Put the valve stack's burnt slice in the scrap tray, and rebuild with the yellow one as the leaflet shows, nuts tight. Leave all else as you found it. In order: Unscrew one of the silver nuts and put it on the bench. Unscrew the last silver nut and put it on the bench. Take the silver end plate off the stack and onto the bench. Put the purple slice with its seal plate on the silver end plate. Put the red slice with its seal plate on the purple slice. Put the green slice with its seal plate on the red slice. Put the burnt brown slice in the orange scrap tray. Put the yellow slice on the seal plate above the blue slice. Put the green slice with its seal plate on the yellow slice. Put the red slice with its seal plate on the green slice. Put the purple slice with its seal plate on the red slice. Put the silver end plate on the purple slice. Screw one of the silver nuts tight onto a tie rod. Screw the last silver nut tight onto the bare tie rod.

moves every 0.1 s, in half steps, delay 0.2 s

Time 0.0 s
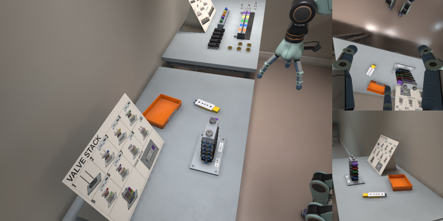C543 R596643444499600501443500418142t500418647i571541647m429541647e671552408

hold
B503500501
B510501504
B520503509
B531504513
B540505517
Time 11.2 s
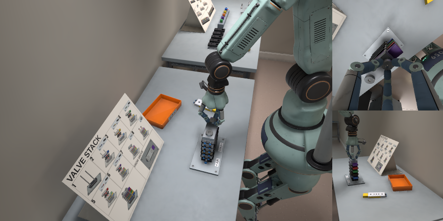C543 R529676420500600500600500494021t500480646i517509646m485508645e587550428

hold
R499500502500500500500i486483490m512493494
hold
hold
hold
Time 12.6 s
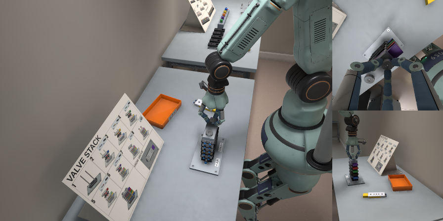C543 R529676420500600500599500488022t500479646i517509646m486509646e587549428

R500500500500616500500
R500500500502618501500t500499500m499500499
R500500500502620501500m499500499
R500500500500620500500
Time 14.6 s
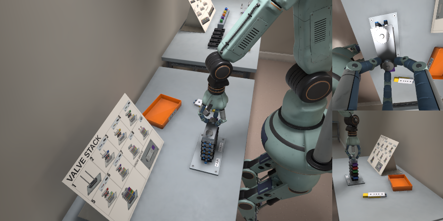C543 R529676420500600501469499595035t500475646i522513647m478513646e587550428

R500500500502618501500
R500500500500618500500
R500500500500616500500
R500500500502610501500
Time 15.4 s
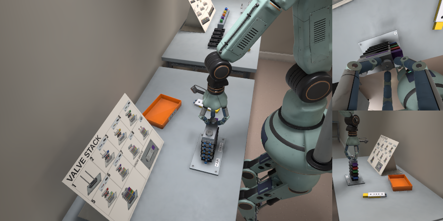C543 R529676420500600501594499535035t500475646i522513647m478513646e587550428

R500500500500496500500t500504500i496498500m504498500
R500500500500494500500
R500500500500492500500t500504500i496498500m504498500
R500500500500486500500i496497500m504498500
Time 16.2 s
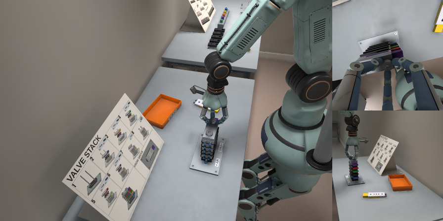C543 R529676420500600501585499553025t500477647i517510647m483509647e587550428

R498500499500400500500t500514494i484489490m516492490
R500500500498388499500t500514494i482487489m518491489
R500500500498382499500m517491490
R500498500500382500500
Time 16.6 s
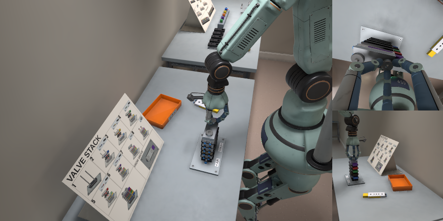C543 R529676420500600501539499592022t500480646i515511646m485508646e587550428

R501498498500382500500m516492491
R501500498500382500500
R501498498499382497500
R501498498499382497500
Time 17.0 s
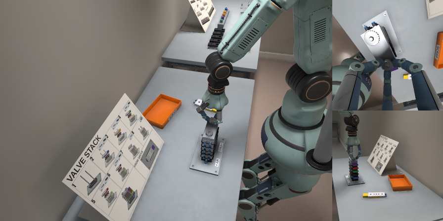C543 R529676420499600501454498589021t500481646i515512646m485508646e587549428

R501500498500380500500i484486490
R503498499500382500500
R503498499501382498500
R503500499501384498500
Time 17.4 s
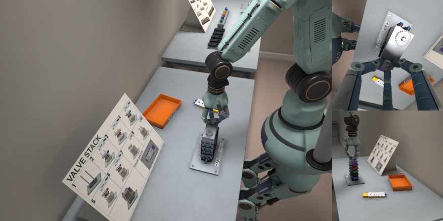C543 R529676420498600501402498519021t500481646i515512646m484508646e587549428

R503498499500382500500
R503498499498382499500
R504500499501382498500
R504500499501380498500
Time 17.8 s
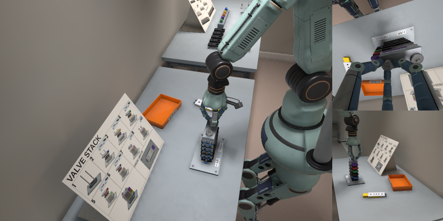C543 R529676420498600500422499437021t500481646i515512646m484508646e587549428

R504498499501380498500m517493491
R504498501501382498500
R504500501500382500500
R504500501498382499500
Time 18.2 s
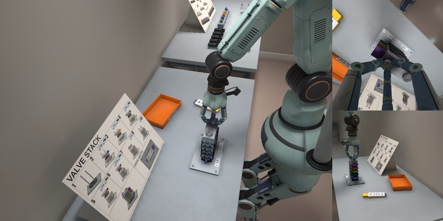C543 R529676420499600500500500400021t500481646i515512646m484508646e587549428

R504498501501382498500
R502498501501382498500
R501500503500380500500
R501500503500390500500
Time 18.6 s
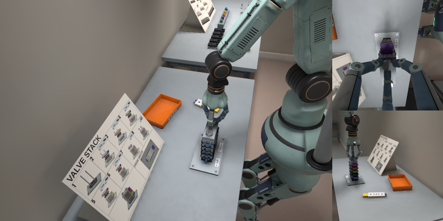C543 R529676420500600500577500436021t500481646i515511646m484509646e587550428

R501498503500432500500
hold
R499500502500496500500
hold
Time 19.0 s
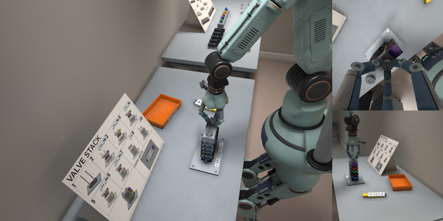C543 R529676420500600500600500495021t500481646i515511646m484509646e587549428

R499498502500502500500t500510496i488489493m513495494
R499498502500512500500t500503499i496496498m505498498
R499500502500530500500t500499500i501500500m499500500
R499500502500566500500t500497500i502502500m497501500
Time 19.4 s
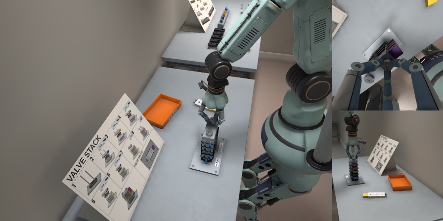C543 R529676420500600500600500495022t500480646i515511646m484509646e587549428

R502500501500600500500t500496500i503503500m496502500
R502500501500616500500
R500500500500620500500
R500500500500620500500i503500500m498501500
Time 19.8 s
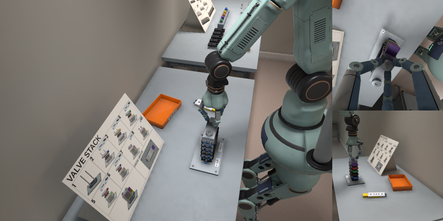C543 R529676420500600500582500443029t500477646i518513647m481511646e587549428

R500500500500618500500
R500500500500618500500t500499500i502499500
R500500500502620501500
R500500500502618501500
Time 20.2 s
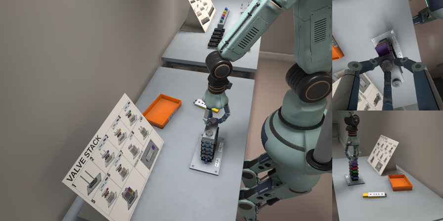C543 R529676420499600499507499400033t500476646i521514647m479512646e587549428

R500500500500618500500i501500500m499500500
R500500500500620500500
R500500500500618500500
R500500500500618500500
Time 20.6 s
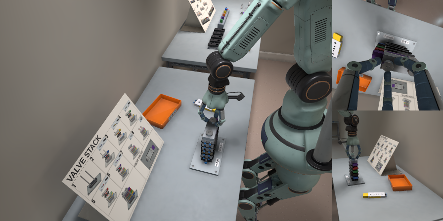C543 R529676420499600500427499432034t500475647i522513647m478512646e588549428

R500500500500620500500
R500500500499618502500
R500502500499618502500
R500500500500620500500
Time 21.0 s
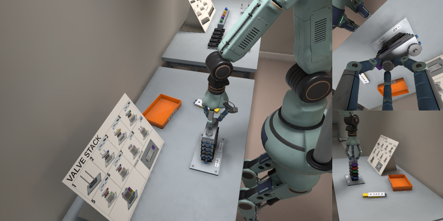C543 R529676420499600501401499513035t500475647i522513647m478512646e587549428

R500500500500620500500
R500500500502618501500
R500500500502620501500
R498500499500616500500
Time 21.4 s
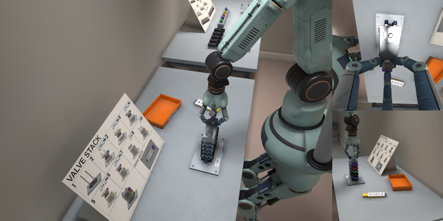C543 R529676420499600501448499586035t500475647i522513647m478512646e587549428

R500500500499618502500
R500500500500620500500
R500500500500620500500
R500500500502618501500
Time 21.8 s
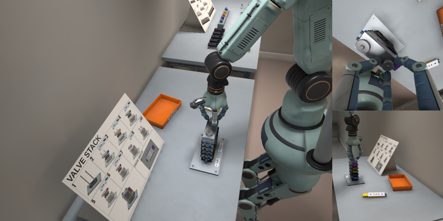C543 R529676420500600501533499594035t500475647i522513647m478512646e587550428

R500500500502610501500
R500500500500570500500
R500500500500524500500
hold
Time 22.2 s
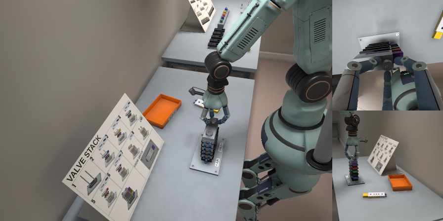C543 R529676420500600500592500540035t500475647i522513647m478512646e587550428

hold
R500500500500498500500t500505500i495497500m504498500
R500500500500494500500
R500500500500490500500t500505500i495497500m504498500
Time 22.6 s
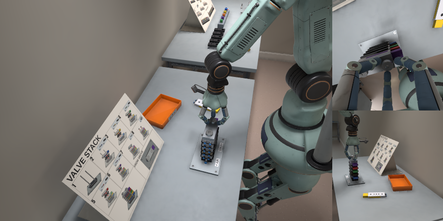C543 R529676420500600500593499536035t500475647i522513647m478512646e587550428

R500500500500486500500t500501500i495497500m504498500
R500500500500476500500t500499500i495497500m504498500
R500500500500462500500i500499499m504498500
R501500498500440500500t500505498i495496497m504498498
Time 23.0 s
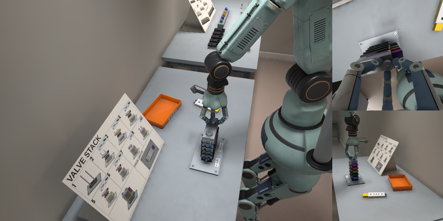C543 R529676420500600501590499544025t500479647i517510647m482510647e587550428

R501500498500416500500t500511496i488492493m511494494
R500500500498398499500t500515494i482488490m516492491
R500500500498388499500i481487488m517491490
R500500500500382500500
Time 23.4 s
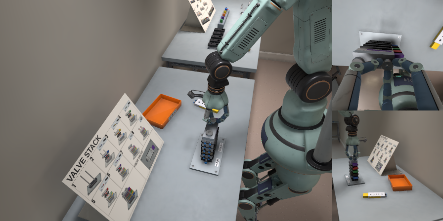C543 R529676420500600501557499582022t500480646i516511647m484508646e587550428

R500500500500382500500t500513494i482486489m516492491
R501498498500380500500
R501498498500384500500
R501500498501382498500
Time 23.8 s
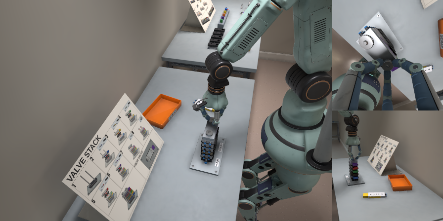C543 R529676420499600501473499596021t500481646i515512647m485508646e587549428

R501500498499380497500
R501498498499384497500
R503498499500382500500
R503500499500382500500
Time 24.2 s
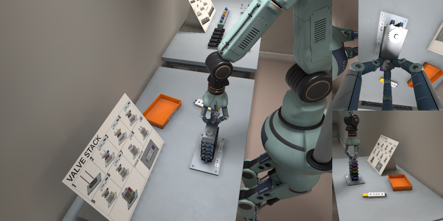C543 R529676420499600501408499540021t500481646i515512647m484508646e587549428

R503500499501382498500
R503498499501382498500
R503498499499384497500
R504500499498380499500i483485489m517493491
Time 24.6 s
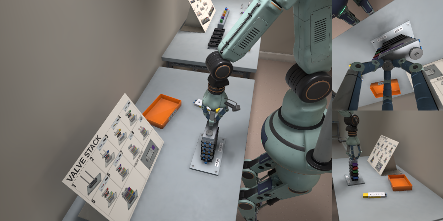C543 R529676420499600501410499455021t500481646i515512647m484508646e587549428

R504500499500382500500
R504498499500384500500
R504500501501382498500
R504500501501382498500
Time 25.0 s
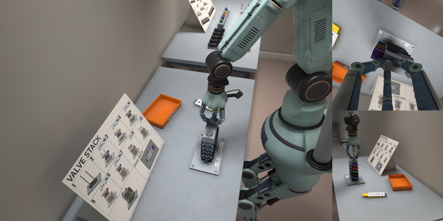C543 R529676420499600500478499402021t500481646i515512647m484508646e587549428

R502498501501380498500
R502500501500380500500
R502500501500382500500
R501498503500382500500
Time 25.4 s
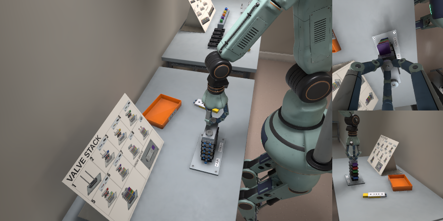C543 R529676420500600500561500421021t500481646i515511647m484508646e587549428

R501500503500390500500
R501500503500432500500
R501498503500476500500i484485489m517494491
hold
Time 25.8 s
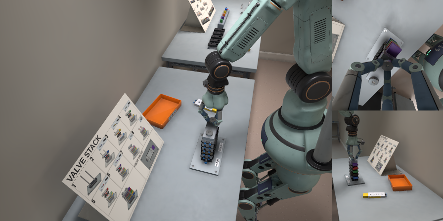C543 R529676420500600500600500490021t500481646i515511647m484508646e587549428

R499500502
Rt500510495i487489492m513495494
R499500502500512500500t500503499i495496498m504498499
R499500502500530500500t500499500i501501500m499500500
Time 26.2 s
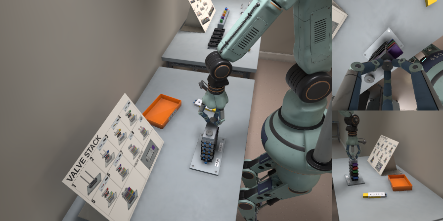C543 R529676420500600500600500495021t500481646i515511647m485509646e587549428

R499500502500566500500t500497500i502502500m497501500
R500500500500600500500t500495500i504503500m496502500
R500500500500614500500
R500500500500618500500t500499500
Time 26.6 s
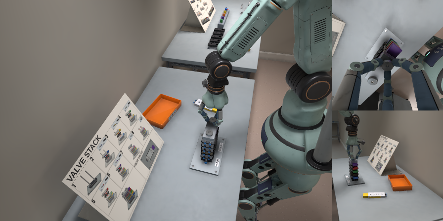C543 R529676420500600500587500452028t500477646i518513647m481511646e587549428

R500500500500620500500t500500499i502500500m498501500
R500500500500620500500t500500499
R500500500500618500500t500499500i502499500
R500500500500616500500m499501500
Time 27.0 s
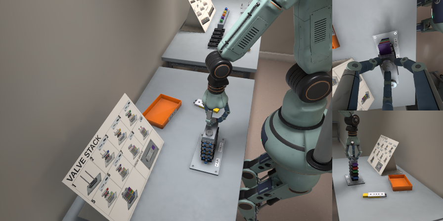C543 R529676420499600500528500404033t500475646i520514647m479512647e587549428

R500500500500618500500
R500500500500620500500
R500500500500618500500
R500500500500620500500
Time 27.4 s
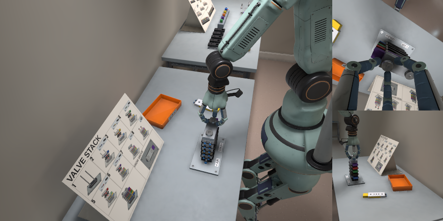C543 R529676420499600500444499417035t500474646i522513647m478513647e588549428

R500500500500618500500
R500500500500618500500
R500500500500620500500
R500500500500620500500
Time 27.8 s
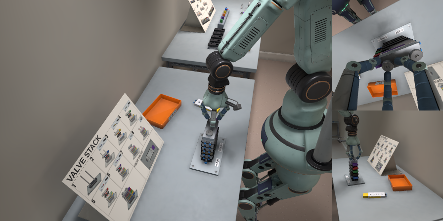C543 R529676420499600501400499491035t500474646i522513647m478513647e588549428

R500500500500616500500
R500500500500616500500
R500500500502618501500
R500500500502618501500
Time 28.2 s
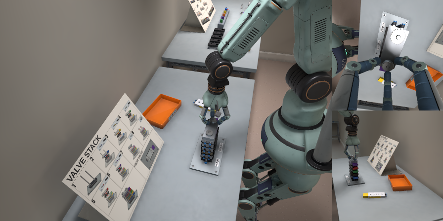C543 R529676420500600501431499572035t500474646i522513647m478513647e587549428

R500500500500620500500
R500500500499620502500
R500500500502620501500
R500500500502616501500
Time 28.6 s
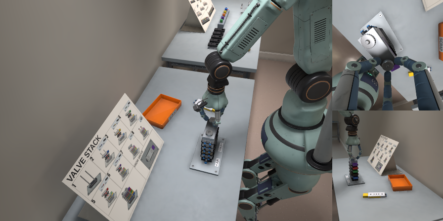C543 R529676420500600501512499599035t500474646i522513647m478513647e587549428

R500502500500618500500
R502500501500610500500
R500500500500570500500
R500500500500526500500
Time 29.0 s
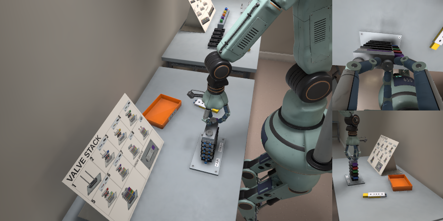C543 R529676420501600500584499554035t500474646i522513647m478513647e587550428

hold
hold
R500500500502496501500t500504500i495497499m504497500
R500500500502494501500
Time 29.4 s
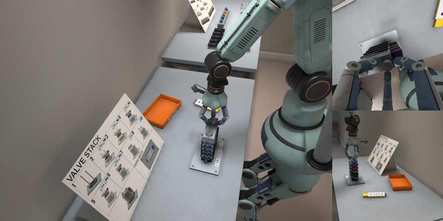C543 R529676420501600500594499535035t500474646i522513647m478513647e587550428

R500500500500490500500t500504500i495497500m504498500
R500500500498486499500t500504500i496498500m505498500
R500500500500476500500t500499500i496498500m505498500
R500500500500462500500t500499500i500500499m505497500
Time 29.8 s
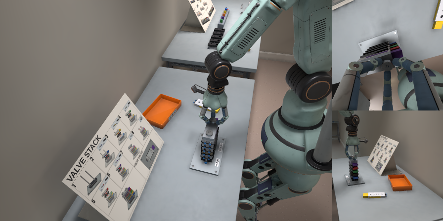C543 R529676420500600500591499542025t500478647i517510647m482510647e587550428

R501500498500438500500t500505498i494495497m506497497
R498500499500418500500t500511496i487491493m513493493
R498500499500400500500t500514494i483489490m516492490
R498500499498386499500t500513494i482488489m517491489
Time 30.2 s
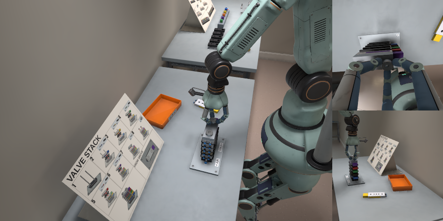C543 R529676420500600501571499570023t500479646i517511647m484508647e587550428

R498498499498382499500m517491490
R498498499500382500500i483487490
R501498498500382500500
R501498498498382499500
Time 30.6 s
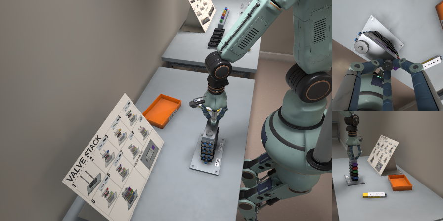C543 R529676420500600501495499600021t500481646i515512646m485508646e587549428

R501498498498382499500
R501498498500382500500
R501498498500382500500
R501498498501382498500
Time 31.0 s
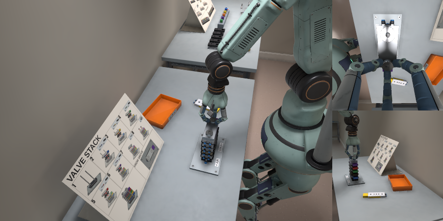C543 R529676420499600501414498550021t500481646i515512646m485508646e587549428

R503498497501382498500
R503498497501382498500i484486490m517493491
R503498499499382497500
R504498499499382497500
